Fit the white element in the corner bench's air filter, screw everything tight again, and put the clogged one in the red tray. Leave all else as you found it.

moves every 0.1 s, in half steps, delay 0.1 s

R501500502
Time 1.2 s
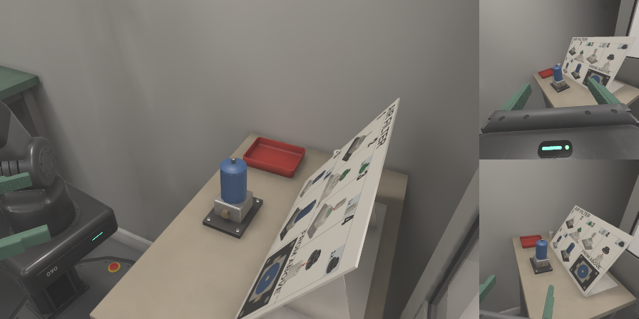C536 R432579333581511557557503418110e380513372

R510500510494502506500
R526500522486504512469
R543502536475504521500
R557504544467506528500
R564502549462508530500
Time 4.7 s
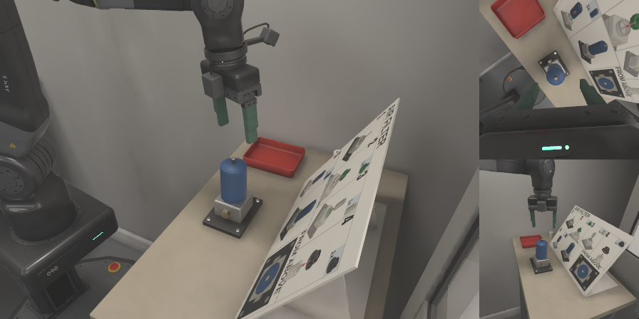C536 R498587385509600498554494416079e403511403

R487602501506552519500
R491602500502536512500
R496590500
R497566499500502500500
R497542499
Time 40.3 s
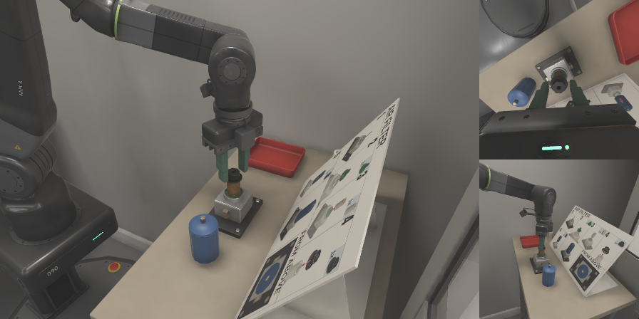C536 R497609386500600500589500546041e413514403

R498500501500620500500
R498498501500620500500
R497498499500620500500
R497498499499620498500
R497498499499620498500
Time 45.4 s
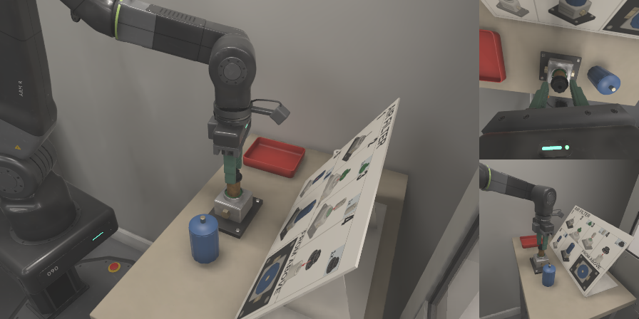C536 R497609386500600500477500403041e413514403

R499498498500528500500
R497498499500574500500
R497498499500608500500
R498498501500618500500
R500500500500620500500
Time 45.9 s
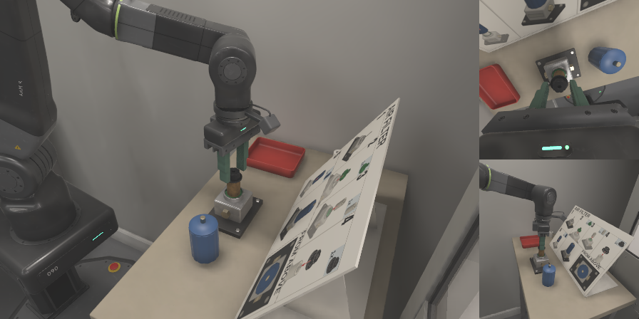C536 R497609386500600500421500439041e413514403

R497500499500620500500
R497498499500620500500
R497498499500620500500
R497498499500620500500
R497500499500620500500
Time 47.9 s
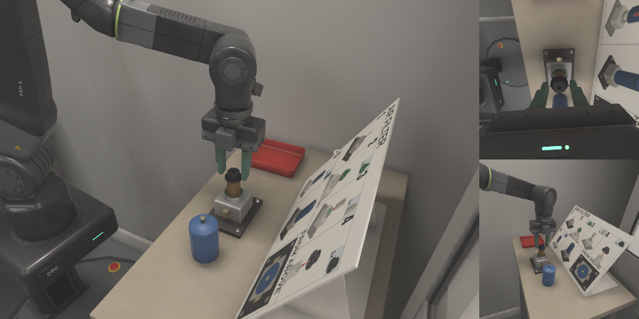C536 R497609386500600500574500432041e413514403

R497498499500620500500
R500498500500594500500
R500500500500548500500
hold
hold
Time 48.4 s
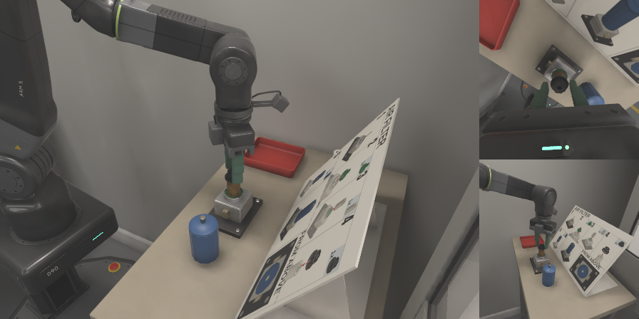C536 R497609386500600500528500404041e413514403

R497498499
hold
hold
R497498499
hold
hold
R497498499500500500460
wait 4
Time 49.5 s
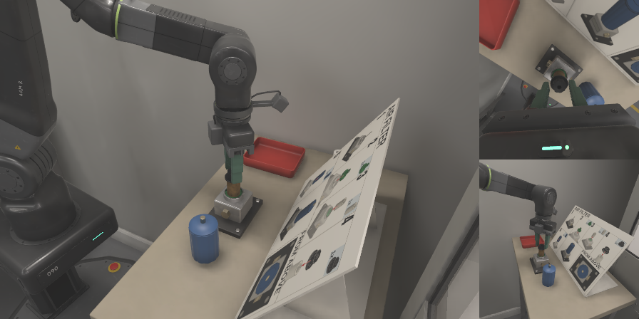C536 R497609385500600500528500404025e413514403

hold
R497500499500492500500
R497500499500450500500
R497500499500406500500
R497500499500384500500
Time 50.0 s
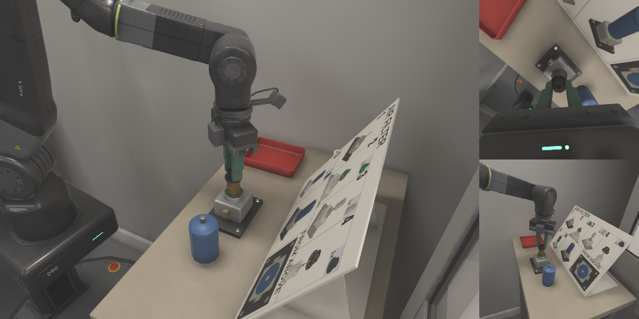C536 R497609385500600500568500427025e413514403

R497500499500382500500
R497500499500380500500
R497500499500380500500
R497500499500380500500
R497500499500380500500
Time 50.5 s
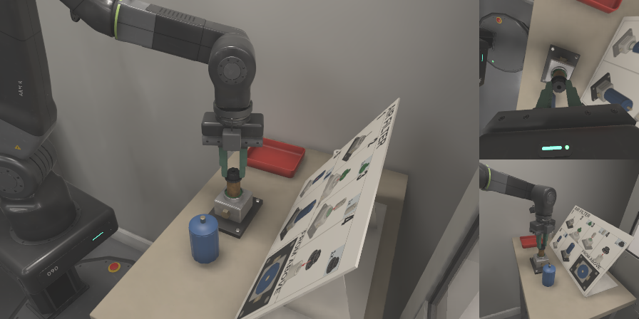C536 R497609385500600500599500517025e413514403

R497500499500380500500
R497500499500380500500
R497500499500380500500
R497500499500380500500
R497500499500380500500
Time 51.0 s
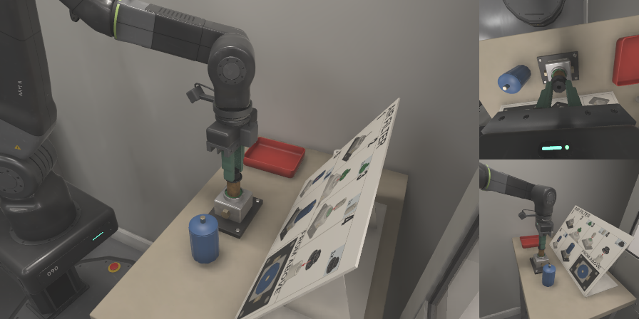C536 R497609386501600500518500598025e413514403

R497500499500380500500
R497500499500380500500
R497500499500380500500
R497500499500380500500
R497500499500380500500
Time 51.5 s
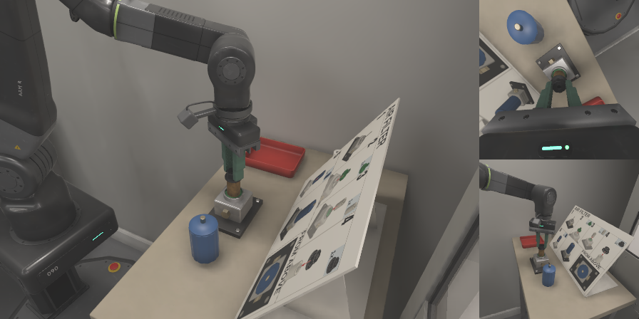C536 R497609386500600500427500569025e413514403

R497500499500380500500
R497500499498380501500
R497500499500380500500
R497500499500378500500
R497500499500378500500
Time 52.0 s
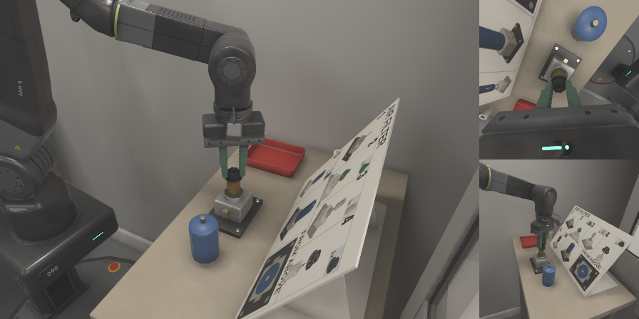C536 R497609386500600500411500455025e413514403

R497500499500380500500
R497500499500380500500
R497500499500388500516
R497500499500430500500
R497500499500474500500
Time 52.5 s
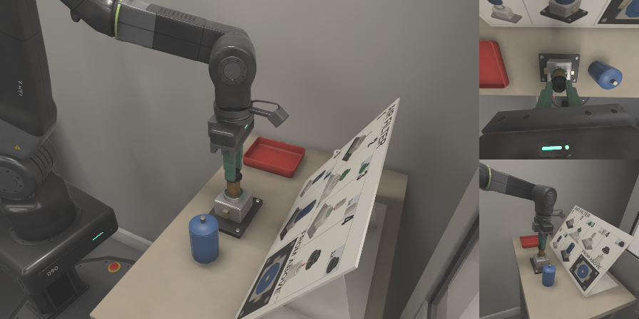C536 R497609386500600500475500403025e413514403

hold
hold
hold
R498498501500508500500
R498498501500550500500
R497498499500594500500
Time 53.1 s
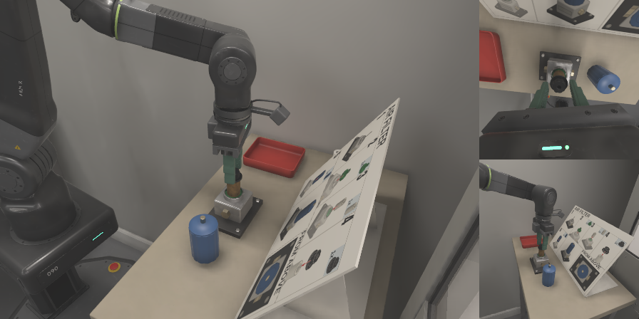C536 R497609386499600500462500407041e413514403

R497498499499616498500
R497498499499620498500
R498498501500620500500
R499498498500620500500
R499500498500620500500
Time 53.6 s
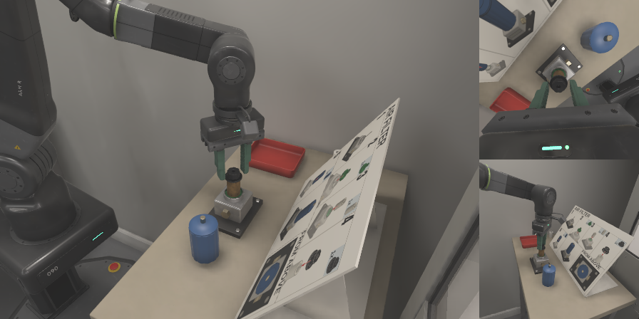C536 R497609386500600500402500479041e413514403

R497500499500620500500
R498498501500620500500
R498498501500620500500
R497498499500620500500
R497500499500620500500
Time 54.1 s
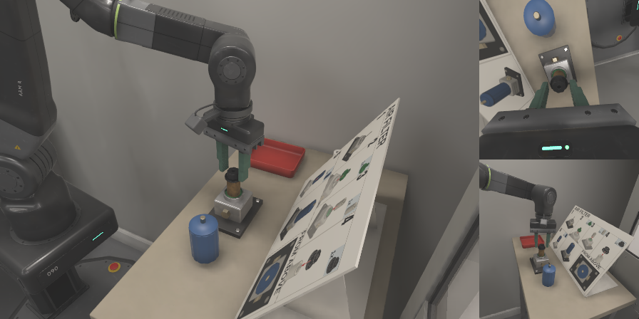C536 R497609386500600500438500578041e413514403

R497500499500620500500
R498498501500620500500
R497498499500620500500
R497498499500620500500
R497500499500620500500
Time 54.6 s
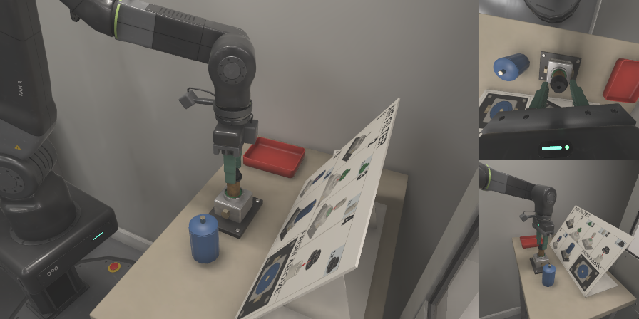C536 R497609386500600500542500591041e413514403

R498498501500620500500
R498498501499620498500
R499498498499620498500
R497500499500620500500
R497500499500620500500
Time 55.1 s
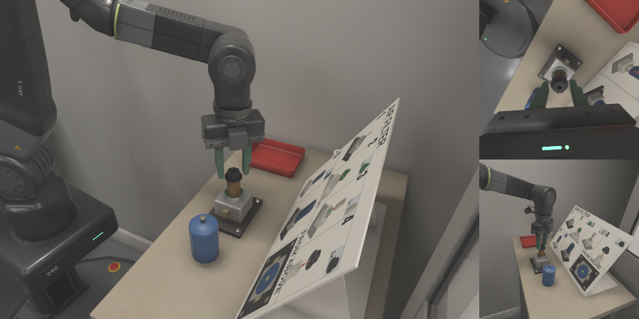C536 R497609386500600500600500492041e413514403

R497498499500620500500
R497498499499620498500
R497498499499620498500
R498498501500612500500
R500500500502572499500
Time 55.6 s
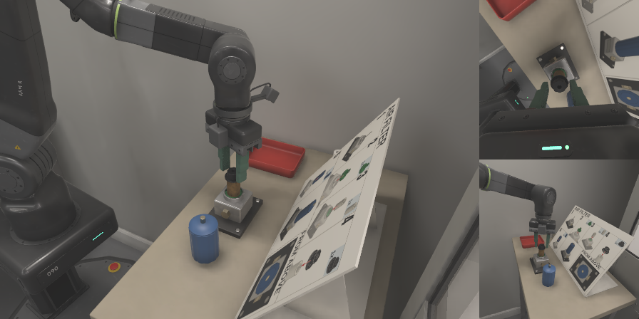C536 R496609386500600500548500412041e413514403

hold
R497498499
hold
R497498499500500500460
hold
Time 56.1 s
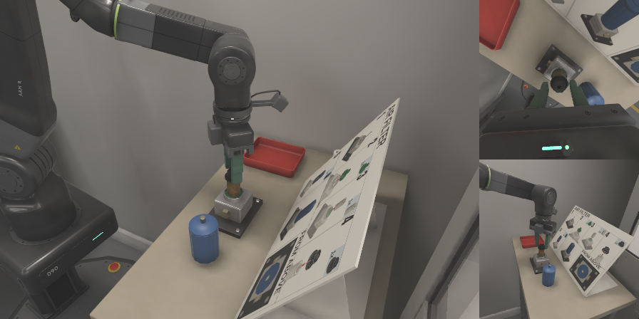C536 R497609385500600500528500404041e413514403

hold
hold
hold
hold
R498498501500492500500
R498498501500450500500
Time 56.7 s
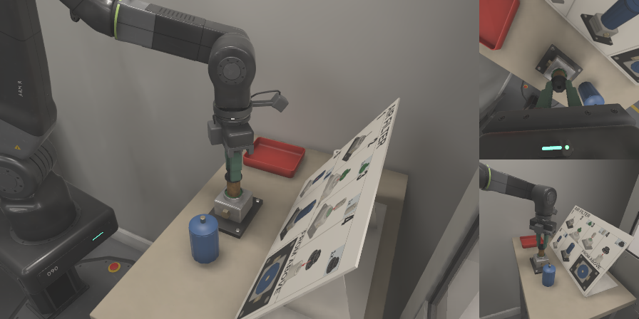C536 R497609385500600500534500406025e413514403

R497498499500406500500
R498498501500384500500
R498498501500380500500
R498498501500380500500
R498498501500380500500
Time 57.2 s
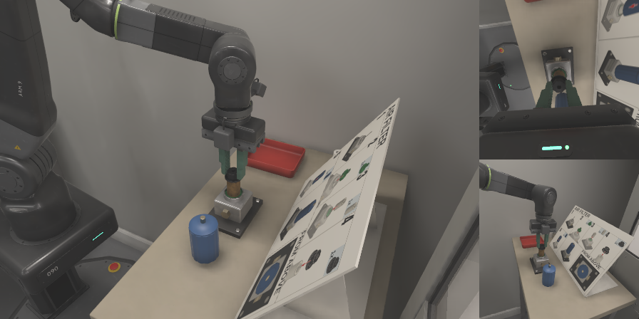C536 R497609385500600500596500473025e413514403

R498498501500380500500
R497498502500380500500
R497498502500380500500
R497498502500380500500
R497498502500380500500
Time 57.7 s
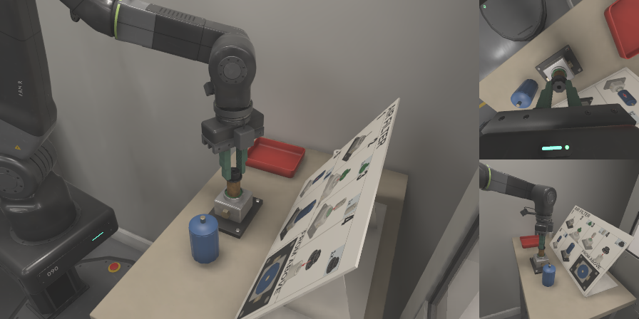C536 R497609385500600500567500574025e413514403

R496498500500380500500
R496498500500380500500
R496498500500380500500
R496498500500380500500
R496498500500380500500
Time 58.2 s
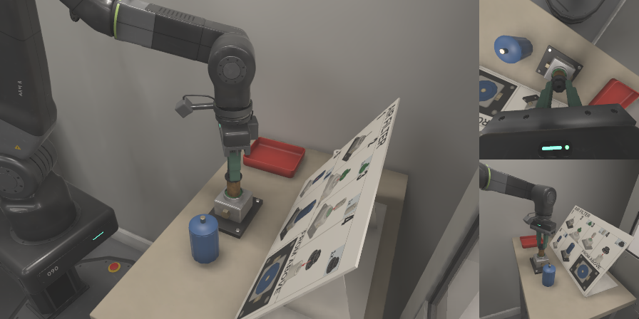C536 R497609386501600500454500589025e413514403

R496498500501380502500
R496498500500380500500
R496498500500380500500
R497498499500380500500
R497498499500380500500
